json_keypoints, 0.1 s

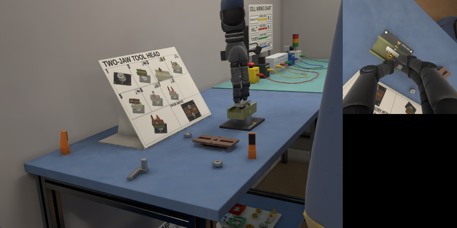R 761 -249 970, -5 -4 -100, -85 52 2, 0, tips 0 -13 177, 15 4 175, -15 12 179. Camera -172 577 1233, 83 -50 -25, -53 -85 -7
{"arm": {"points": [767.4, -243.8, 1089.4, 769.9, -254.0, 969.5, 752.9, -243.5, 969.9], "thumb": [0.0, -13.1, 177.1], "index": [15.2, 3.8, 175.3], "middle": [-15.2, 12.1, 178.6]}}

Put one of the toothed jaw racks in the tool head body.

{"arm": {"points": [766.8, -243.6, 1088.9, 769.2, -253.8, 968.9, 752.2, -243.3, 969.4], "thumb": [0.0, -5.2, 174.1], "index": [15.2, 3.6, 175.3], "middle": [-15.2, 0.0, 173.7]}}
